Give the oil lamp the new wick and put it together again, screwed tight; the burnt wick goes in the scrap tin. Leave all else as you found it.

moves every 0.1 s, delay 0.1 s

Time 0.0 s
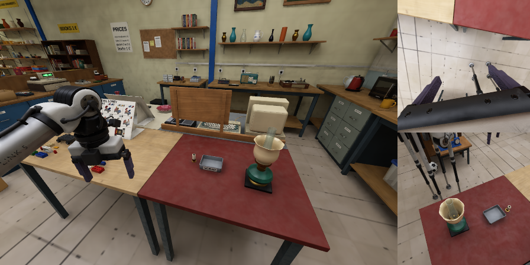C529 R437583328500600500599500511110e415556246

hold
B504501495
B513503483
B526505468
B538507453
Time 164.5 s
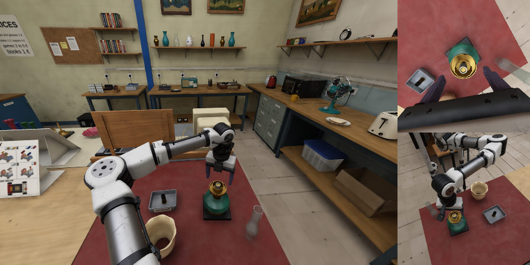C529 R525622362500600500592500462088e447570316

R487501487501498502484e488494489
R478500481502497503500
R472500477502497504474
R470501475502497504500
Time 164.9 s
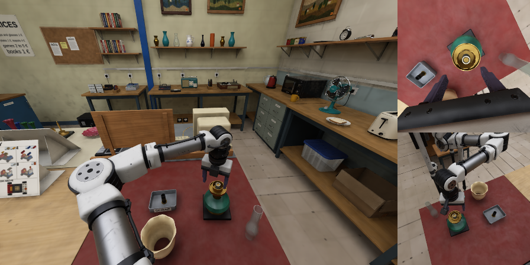C529 R516622354496600503594505465063e439568309

R470503475502497504491e478494474
R472504475502497504500
R473506475501498503497
R473508476500499502500
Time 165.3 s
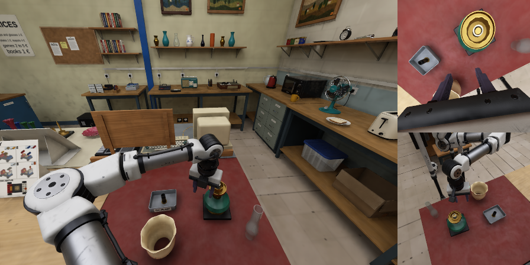C529 R505623344491599505595511469051e432566301

R473510475500500501497
R473510473e479504466
R474509472499500500496
R474509473
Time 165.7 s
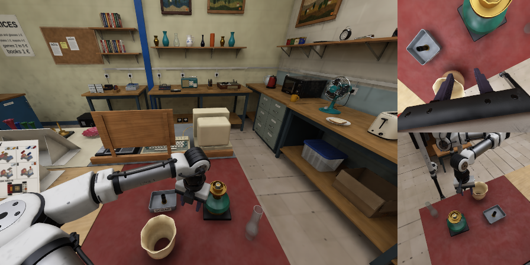C529 R494628333490599506594512469044e422569287

R473510474500500500497
R474510475
R477510476
R483510482
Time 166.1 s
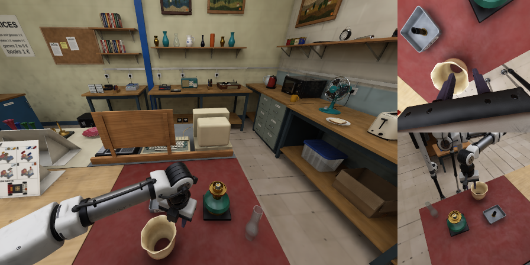C529 R483632322490599506595511469041e415573269

R489509488
R495509492e499501490
R499509495
R501508497
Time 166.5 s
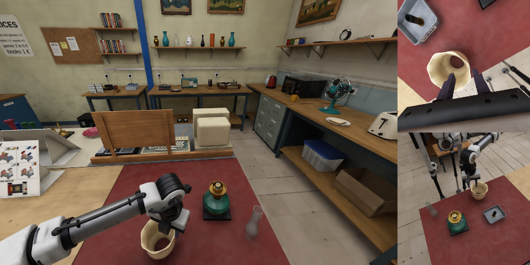C529 R479636317490599506595512469041e412576259

R500505497
R500503498
hold
hold
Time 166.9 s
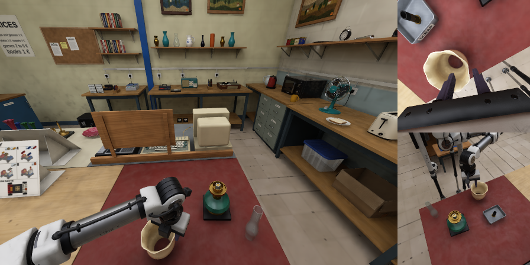C529 R479638316490599506595512469041e412577259

hold
R500503500
R499507500499500500503
R499512499
R498515499500500500497
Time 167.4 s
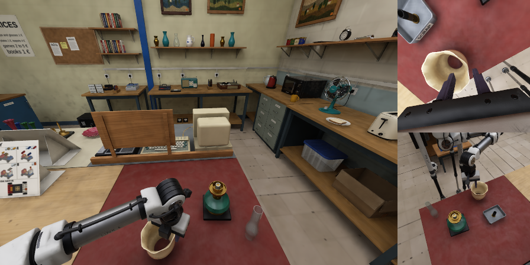C529 R478640316490599505595511469041e412577259

R499517499
R500517499500500500492
R501517499
R501517499500500500497
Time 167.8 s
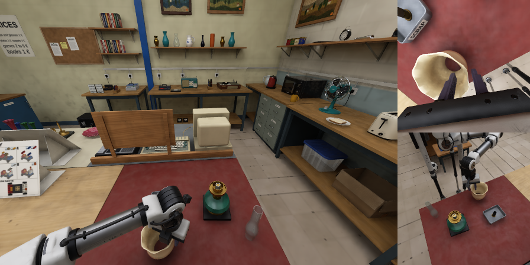C529 R478649315490599505595511469036e412582259

R500518499
R500517499e500506501
R500514499
R500510499
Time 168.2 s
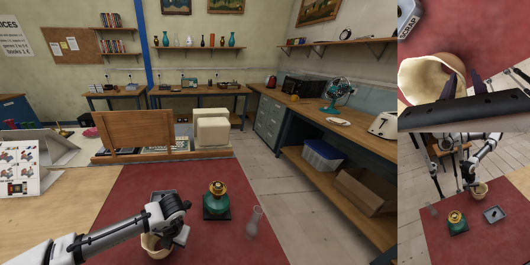C529 R478655315490599505595511469033e412585259

hold
R500501500500500500503
hold
hold
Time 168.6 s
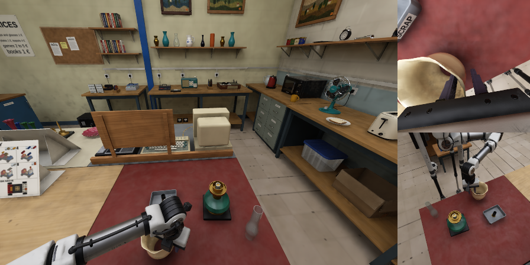C529 R478657315490599505595511469033e412586259

hold
R500500500500500500495
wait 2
R499500501500500500506
R499500503501500500506
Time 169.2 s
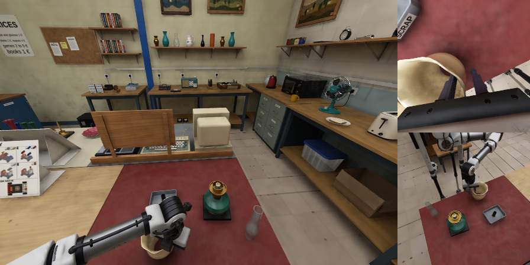C529 R478657315490599505595511469031e412586259

R500500502501500500496
R500500501
hold
R500500500500500500506
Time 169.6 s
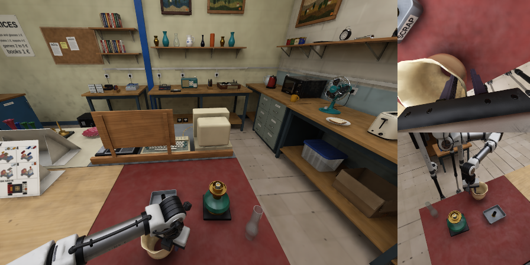C529 R478657315490599505595511469028e412586259

R500500500500500500496
hold
hold
R500500500500500500506
R500500500500500500506
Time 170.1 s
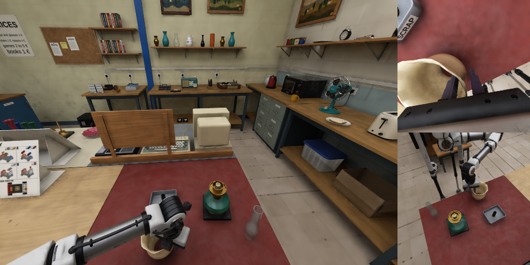C529 R478657315490599505595511469023e412586259

R500500500500500500496
hold
hold
hold
R500500500500500500496
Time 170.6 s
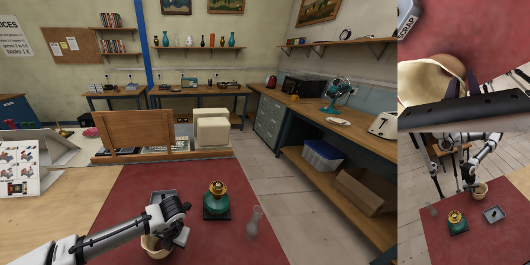C529 R478657315490599505595511469019e412586259

hold
R500500500500500500496
hold
R500500500500500500497
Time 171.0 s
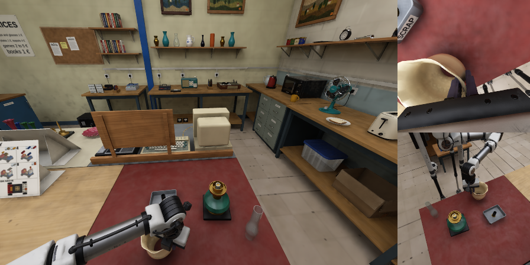C529 R478657315490599505595511469011e412586259

hold
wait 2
R500497500500500500497
R500494500500500500504
R500489501
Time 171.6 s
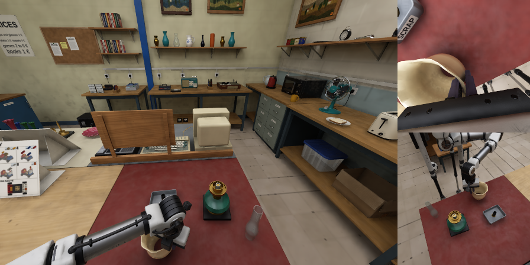C529 R478656315490599505595511469009e412586259

R499483501
R499476502
R498472503
R499469504
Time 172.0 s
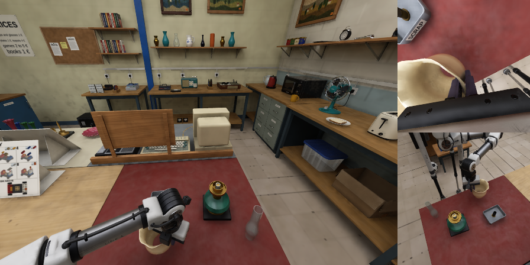C529 R478648316490599505595511469009e412583259

R500468505e503480504
R503468506
R507468506
R513470509
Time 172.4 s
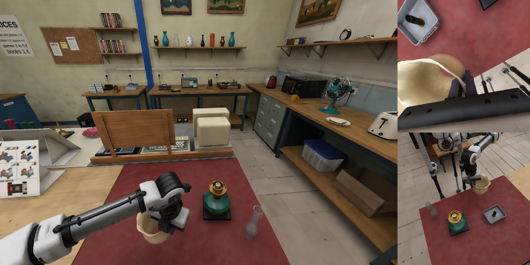C529 R479633319490599505595511470009e413574261

R519472513
R523473515500499501500
R524472515e514478532
R525472514500499500500
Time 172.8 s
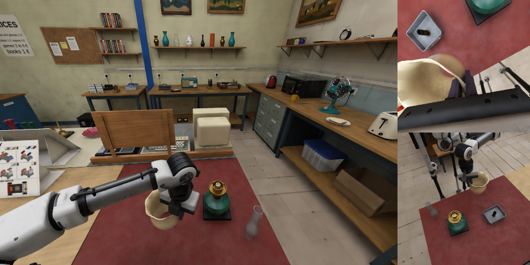C529 R487622324489599505595512470009e416568271

R526473514
R526476517501499500500
R527481519
R529488521e523486532
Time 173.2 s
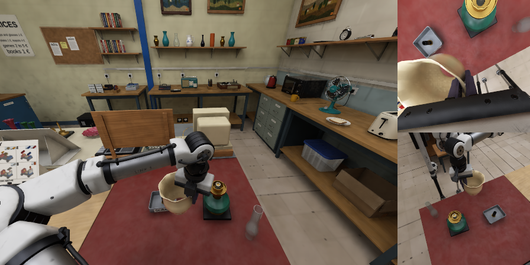C529 R498611331489599505595512472009e423560284

R531494523
R533497524
R534497523e530492532
R534496523
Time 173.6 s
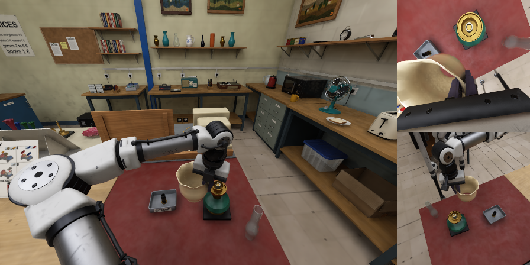C529 R512608341489599505595512472009e434555299

R533495523
R531497524
R529500524e529497522
R526501520
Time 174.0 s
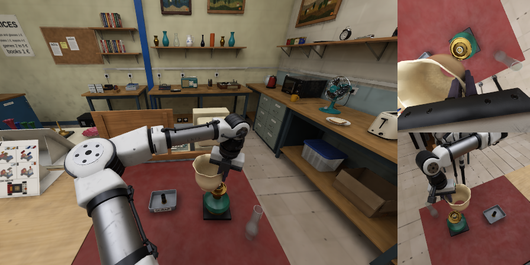C529 R528607352489599505595512472009e451553314

R521502515
R516504510
R512506507
R508507505
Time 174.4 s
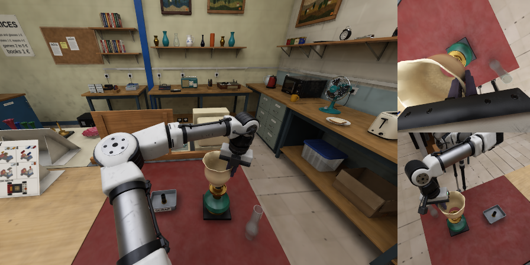C529 R535609357490599505595512472009e458554319

R504508503
R502508501
R500507499
R499507499
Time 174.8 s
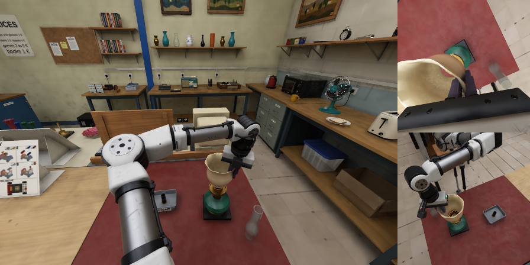C529 R537612358490599505595512472009e459556320

R499508499e500500500
R500508499
R501508499
R500507500
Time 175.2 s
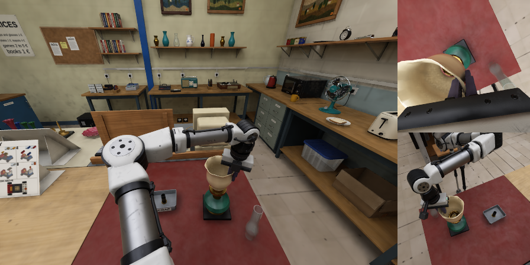C529 R537617358490599505595512472009e459557321

R499505501
hold
R500500500
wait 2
R500500499
